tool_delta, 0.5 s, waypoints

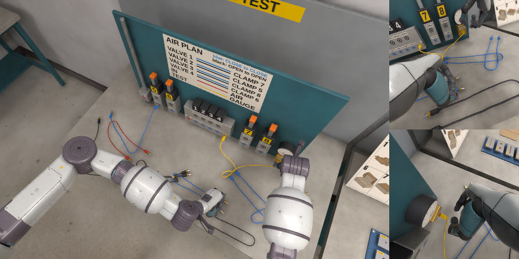R 347 1045 349, -30 83 46, 77 50 -40, 9, tips 24 37 133, 26 79 136, 9 55 93. L 73 1118 204, 28 95 -13, -48 2 -88, 0, tips 24 -49 134, 27 -67 136, 9 -54 93. Base. Camera 1949, -3 88 47, 100 3 0

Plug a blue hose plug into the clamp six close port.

R500500500500500500501i500501500m500500500 L501509497502500494523t498522505i496475505m500500500 B500500500
